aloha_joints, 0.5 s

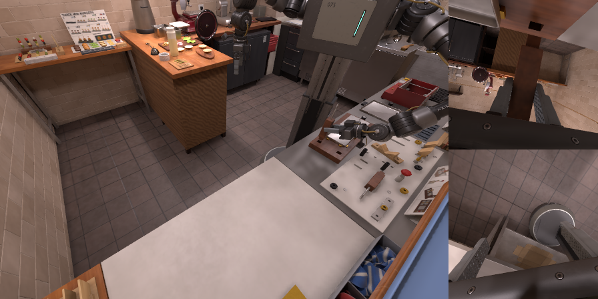R joints 120 51 -125 125 -71 9 -135, 432 -351 1186, 0 0 -100, -91 -42 0, 110. L joints 60 53 -108 101 -18 31 32, 366 168 993, -18 -88 -43, 98 -20 0, 31. Torso joints 940. Base. Camera 1270 210 1580, -56 -43 -71, -62 79 0
[1.041, 0.931, -1.885, 1.769, -0.309, 0.550, 0.566, 0.28, 2.099, 0.888, -2.173, 2.179, -1.242, 0.165, -2.353, 1.00, 0.940, 0.000, 0.000, 0.000]

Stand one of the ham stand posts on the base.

[1.023, 0.915, -1.885, 1.740, -0.299, 0.570, 0.554, 0.00, 2.098, 0.888, -2.173, 2.177, -1.241, 0.165, -2.355, 1.00, 0.940, 0.000, 0.000, 0.000]
